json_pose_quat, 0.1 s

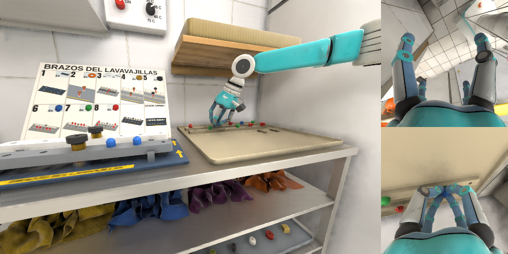R 515 -425 51, 43 10 -90, 80 43 42, 11, tips 0 -12 123, 13 0 122, 0 13 123, -12 0 123. L 295 341 127, -1 0 -100, 0 -100 0, 126, tips 0 73 123, 73 0 123, 0 -73 123, -73 0 123. Base. Head -34 12. Camera 154 -53 136, 81 -55 -20, -56 -83 0
{"right": {"position": [0.515, -0.425, 0.051], "rotation": [0.161, 0.512, 0.829, 0.157], "gripper": 0.011, "thumb": [0.000, -0.012, 0.123], "index": [0.013, 0.000, 0.122], "middle": [0.000, 0.013, 0.123], "ring": [-0.012, 0.000, 0.123]}, "left": {"position": [0.295, 0.341, 0.127], "rotation": [0.000, -1.000, 0.000, 0.003], "gripper": 0.126, "thumb": [0.000, 0.073, 0.123], "index": [0.073, 0.000, 0.123], "middle": [0.000, -0.073, 0.123], "ring": [-0.073, 0.000, 0.123]}, "base": [0.000, 0.000, 0.000], "head": [-0.599, 0.203]}

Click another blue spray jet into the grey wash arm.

{"right": {"position": [0.509, -0.373, 0.056], "rotation": [0.186, 0.508, 0.824, 0.165], "gripper": 0.000, "thumb": [0.000, -0.001, 0.117], "index": [0.000, 0.000, 0.116], "middle": [0.000, -0.003, 0.115], "ring": [0.002, 0.000, 0.115]}}
